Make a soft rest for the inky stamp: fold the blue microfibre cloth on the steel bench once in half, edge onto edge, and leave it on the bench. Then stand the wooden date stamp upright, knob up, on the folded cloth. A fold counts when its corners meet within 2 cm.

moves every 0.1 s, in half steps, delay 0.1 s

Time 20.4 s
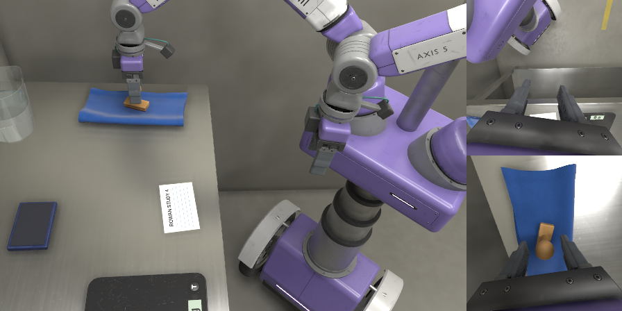C548 R456674453500600500515500401060e519576455 L559649380500600500489500401052e621551366

R506428500
R522422499
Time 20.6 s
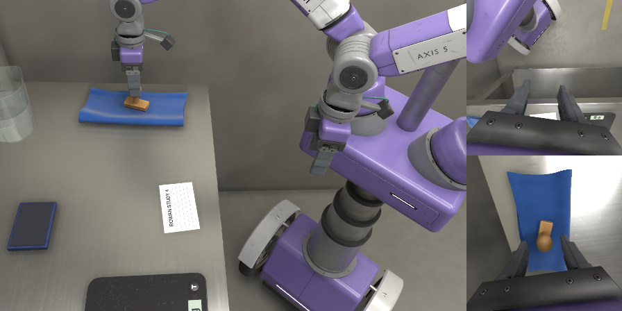C548 R457665453500600500514500401060e522572455 L559649380500600500489500401052e621551366

R536426496
R544438497
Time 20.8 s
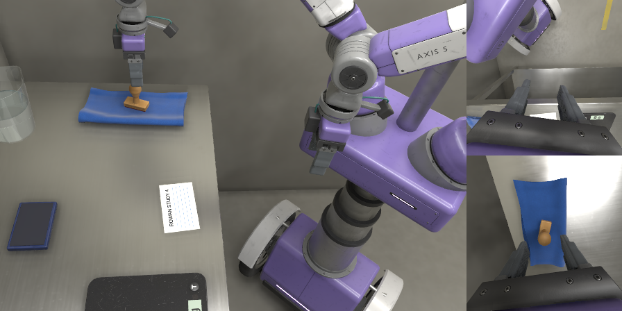C548 R461657452500600500515500401060e527566456 L559649380500600500489500401052e621551366

R542452498
R534464498
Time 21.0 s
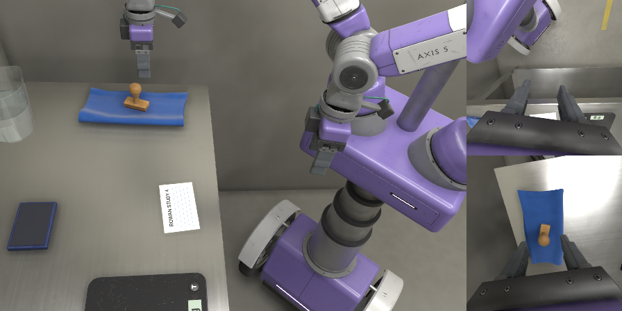C548 R466653452500600500514500401060e532562456 L559649380500600500489500401052e621551366

R526474500
R514486499
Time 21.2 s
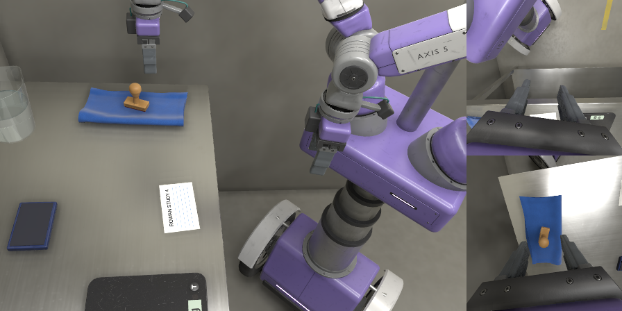C548 R468650452500600500514500401060e535560457 L559649380500600500489500401052e621551366

hold
hold
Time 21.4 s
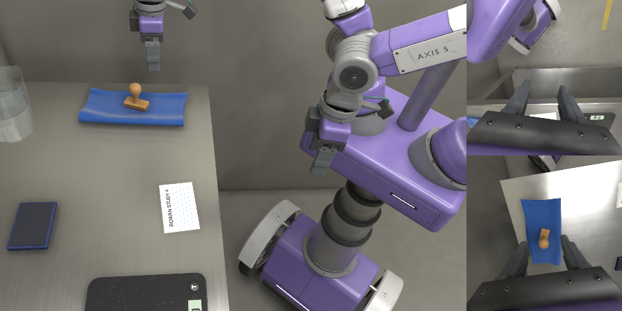C548 R468650452500600500515500401060e536559457 L559649380500600500489500401052e621551366

hold
R500500500
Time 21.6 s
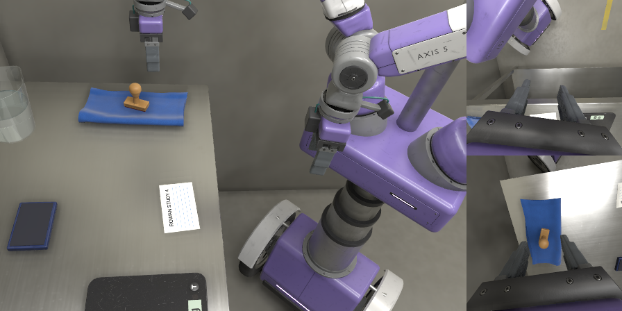C548 R468650452500600500515500401060e535559457 L558649380500600500489500401052e621551366

hold
hold
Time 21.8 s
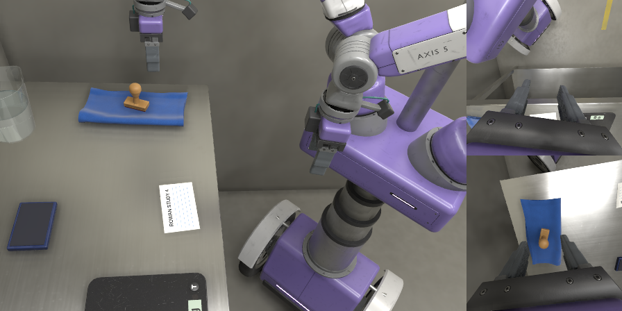C548 R468650452500600500515500401060e535559457 L559649380500600500489500401052e621551366

hold
hold
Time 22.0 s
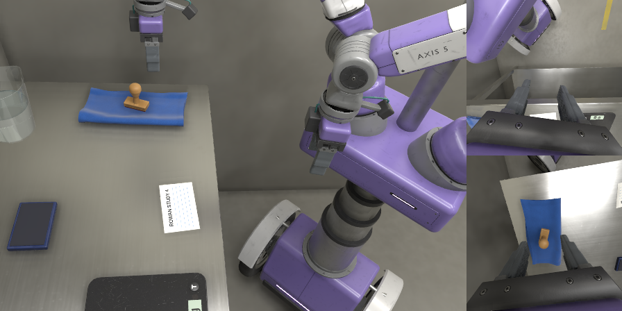C548 R468650452500600500515500401060e535559457 L559649380500600500489500401052e621551366

hold
hold
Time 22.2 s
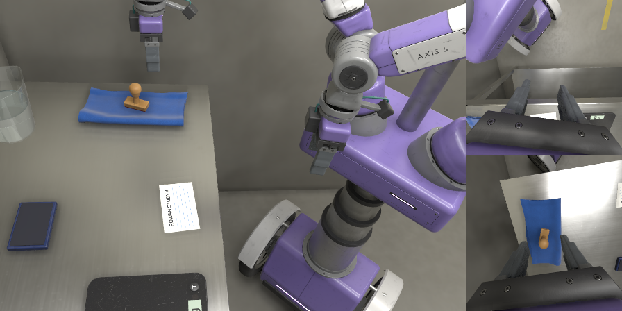C548 R468650452500600500515500401060e535559457 L559649380500600500489500401052e621551366

done
